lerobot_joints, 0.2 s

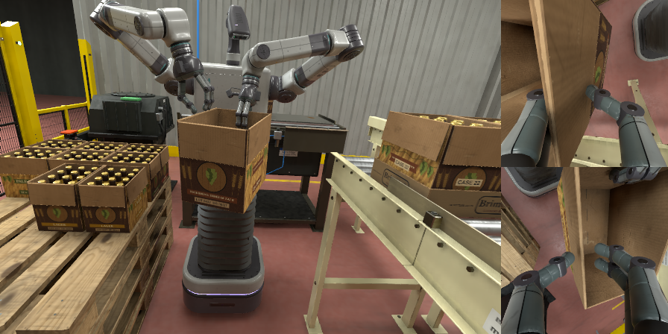R joints -35 143 47 98 -40 63 148, 507 -90 1200, 7 33 -94, 33 88 33, 26, tips 0 -22 145, 12 21 146, -12 21 146. L joints -43 145 64 119 -77 65 -122, 420 51 1126, 31 -11 -94, -89 32 -33, 1, tips 0 9 145, 12 -8 146, -12 -8 146. Torso joints 291. Camera 1294 16 1289, -94 7 -33, 6 100 7
{"right_j1.pos": -35.4, "right_j2.pos": 142.9, "right_j3.pos": 46.6, "right_j4.pos": 98.1, "right_j5.pos": -40.5, "right_j6.pos": 63.4, "right_j7.pos": 148.1, "right_grip.pos": 21, "right_thumb_x.pos": 0.0, "right_thumb_y.pos": -22.2, "right_thumb_z.pos": 145.4, "right_index_x.pos": 11.5, "right_index_y.pos": 21.4, "right_index_z.pos": 146.4, "right_middle_x.pos": -11.5, "right_middle_y.pos": 21.4, "right_middle_z.pos": 146.4, "left_j1.pos": -43.3, "left_j2.pos": 144.8, "left_j3.pos": 64.0, "left_j4.pos": 118.9, "left_j5.pos": -76.7, "left_j6.pos": 64.6, "left_j7.pos": -122.1, "left_grip.pos": 1, "left_thumb_x.pos": 0.0, "left_thumb_y.pos": 9.4, "left_thumb_z.pos": 144.6, "left_index_x.pos": 11.5, "left_index_y.pos": -8.5, "left_index_z.pos": 146.4, "left_middle_x.pos": -11.5, "left_middle_y.pos": -8.5, "left_middle_z.pos": 146.4, "t1.pos": 291.2}

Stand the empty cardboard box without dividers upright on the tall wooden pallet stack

{"right_j1.pos": -37.7, "right_j2.pos": 142.1, "right_j3.pos": 45.9, "right_j4.pos": 100.2, "right_j5.pos": -42.6, "right_j6.pos": 59.9, "right_j7.pos": 149.0, "right_grip.pos": 14, "right_thumb_x.pos": 0.0, "right_thumb_y.pos": -17.1, "right_thumb_z.pos": 145.3, "right_index_x.pos": 11.5, "right_index_y.pos": 17.3, "right_index_z.pos": 146.4, "right_middle_x.pos": -11.5, "right_middle_y.pos": 17.3, "right_middle_z.pos": 146.4, "left_j1.pos": -43.0, "left_j2.pos": 144.7, "left_j3.pos": 64.1, "left_j4.pos": 119.2, "left_j5.pos": -76.9, "left_j6.pos": 64.4, "left_j7.pos": -121.9, "left_grip.pos": 0, "left_thumb_x.pos": 0.0, "left_thumb_y.pos": -9.8, "left_thumb_z.pos": 134.0, "left_index_x.pos": 11.5, "left_index_y.pos": 9.2, "left_index_z.pos": 137.5, "left_middle_x.pos": -11.5, "left_middle_y.pos": 9.0, "left_middle_z.pos": 137.7, "t1.pos": 290.2}
